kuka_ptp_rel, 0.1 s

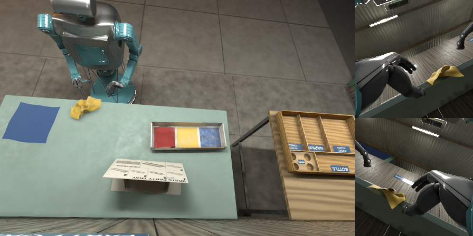R joints -17 8 -19 90 -5 65 3, 354 -91 780, 91 42 -4, 4 1 100, 60, tips 15 10 124, 21 84 126, 4 84 125. L joints -18 8 -16 90 -7 66 6, 353 107 780, 91 -42 -3, -3 1 -100, 59, tips 15 -10 124, 21 -84 126, 4 -84 126. Torso joints 225. Base. Camera 1134 469 2076, -42 11 -90, -1 99 13

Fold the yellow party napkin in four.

R: PTP_REL {A1 1.34, A2 -0.58, A3 -0.62, A4 -1.80, A5 0.27, A6 1.30, A7 -0.88}
R: GRIP(67.2)
R: SET_thumb({thumb_x 0.0, thumb_y -2.4, thumb_z 0.0})
R: SET_index({index_x 0.0, index_y 2.4, index_z 0.0})
R: SET_middle({middle_x 0.0, middle_y 2.4, middle_z 0.0})
L: PTP_REL {A1 1.12, A2 -0.21, A3 -0.61, A4 -1.16, A5 0.35, A6 0.75, A7 -0.57}
L: GRIP(59.7)
